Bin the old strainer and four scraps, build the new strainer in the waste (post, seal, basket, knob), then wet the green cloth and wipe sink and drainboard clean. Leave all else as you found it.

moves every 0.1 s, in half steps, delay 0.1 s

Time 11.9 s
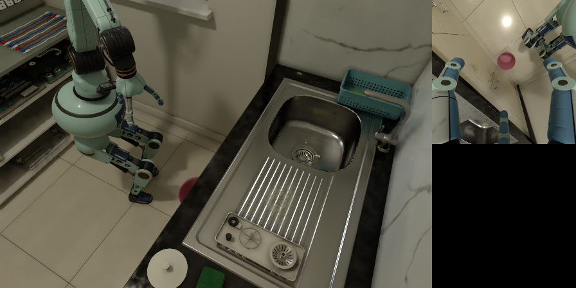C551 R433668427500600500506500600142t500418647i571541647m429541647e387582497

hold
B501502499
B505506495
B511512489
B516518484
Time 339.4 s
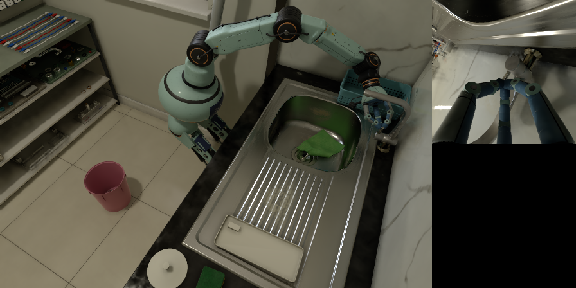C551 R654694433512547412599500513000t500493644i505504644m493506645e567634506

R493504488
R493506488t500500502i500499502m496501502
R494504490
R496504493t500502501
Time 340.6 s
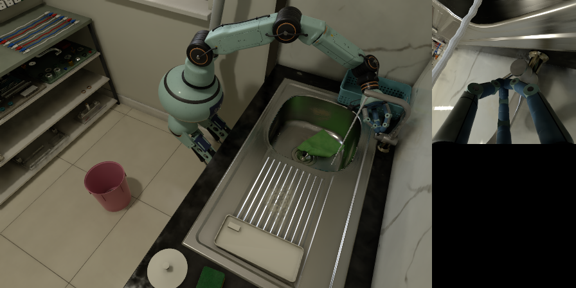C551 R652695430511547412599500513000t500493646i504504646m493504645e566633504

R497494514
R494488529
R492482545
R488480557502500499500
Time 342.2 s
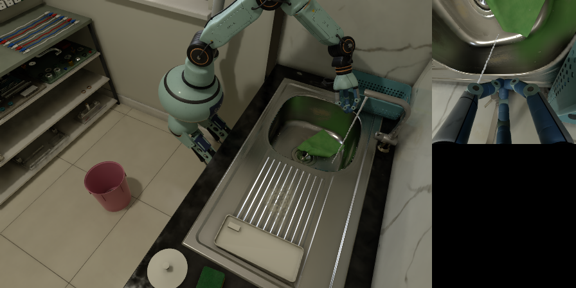C551 R635703464524582448595491530000t500493646i504504646m493504645e548605511

hold
hold
hold
R486522504512492504500t500507495i491493493m509495494
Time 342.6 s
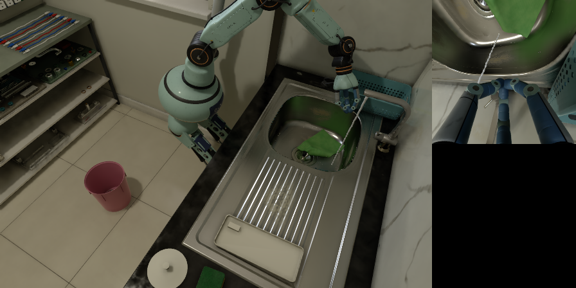C551 R635703464524582448595491530000t500493646i504504646m493504645e548605511

R470542509526484508500t500490500i507503499m494504500
R467548508531484509500t500475502i525513502m475515502
R470548509531484509500t500464501i535520501m469519502
R475558508530484510500t500473500i530517501m473516501
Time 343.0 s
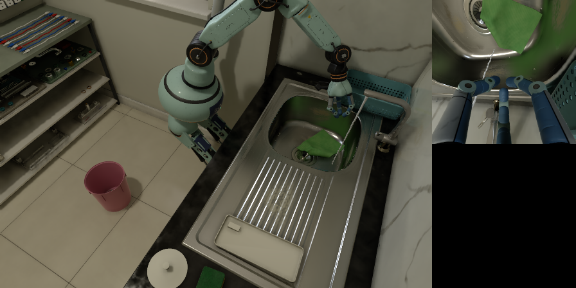C551 R629712466523591466592490538027t500477647i517510647m480511647e546605508

R480566505526484512500t500483498
R487578501522484517500t500493499
R493592497520484521500t500496500
R500596493520484521500
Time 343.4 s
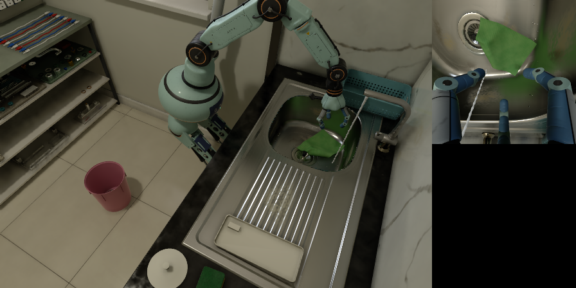C551 R625728468515598486588493547076t500454646i540523647m460523647e550611501

R501594490517486520500
R503582493511492514500
R504568495507496507500
R502558496502500503500
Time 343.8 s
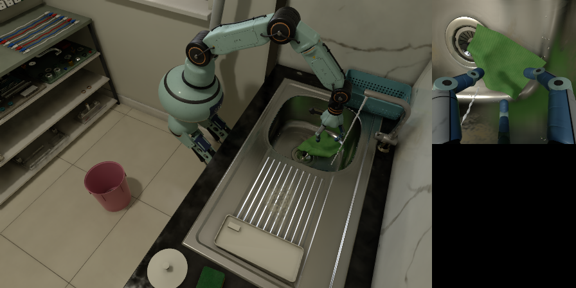C551 R626747466503600498584498554078t500453647i541523646m460523647e560629495

R502554496502500503500
R503544498502500503500
R503528498
R502512499500500500500
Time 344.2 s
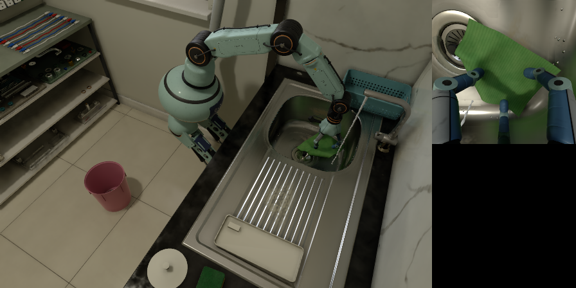C551 R626758466500600500585500553078t500453647i541523646m460523647e564639492

R500504500
hold
hold
hold
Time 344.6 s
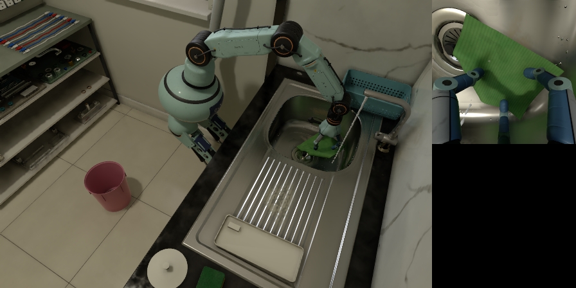C551 R626759466500600500585500553078t500453647i541523646m460523647e565640492

hold
hold
hold
hold
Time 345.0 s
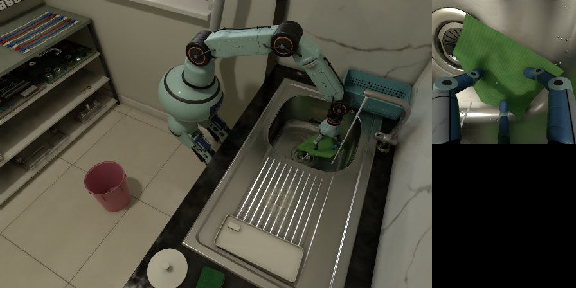C551 R626759466500600500585500553078t500453647i541523646m460523647e565640492

hold
hold
hold
hold
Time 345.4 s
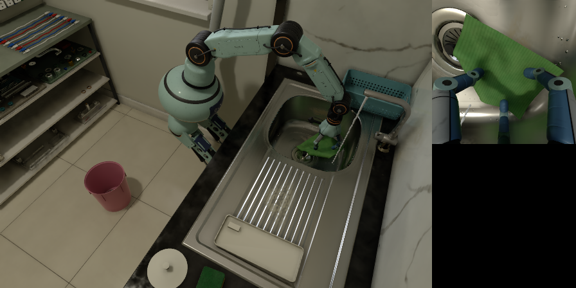C551 R626759466500600500585500553078t500453647i541523646m460523647e565640492

hold
hold
hold
hold
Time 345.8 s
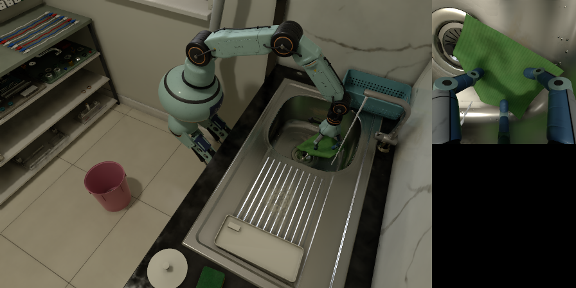C551 R626759466500600500585500553078t500453647i541523646m460523647e565640492

hold
hold
hold
hold
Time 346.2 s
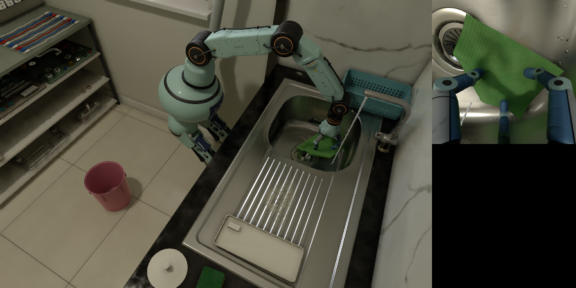C551 R626759466500600500585500553078t500453647i541523646m460523647e565640492

hold
hold
hold
hold
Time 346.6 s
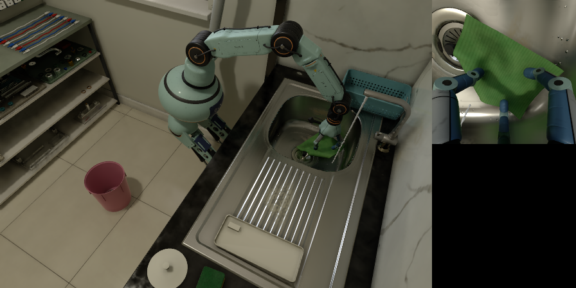C551 R626759466500600500585500553078t500453647i541523646m460523647e565640492

hold
hold
hold
hold
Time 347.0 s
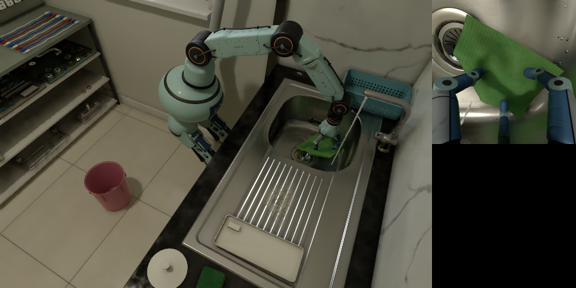C551 R626759466500600500585500553078t500453647i541523646m460523647e565640492

hold
hold
hold
hold
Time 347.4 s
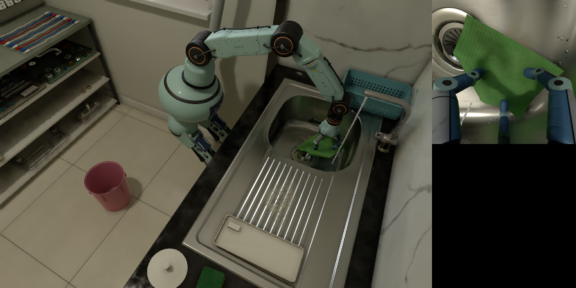C551 R626759466500600500585500553078t500453647i541523646m460523647e565640492

hold
hold
hold
hold
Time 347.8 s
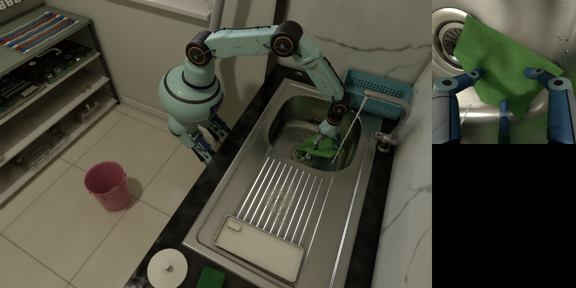C551 R626759466500600500585500553078t500453647i541523646m460523647e565640492

hold
hold
R502502499
R502504499
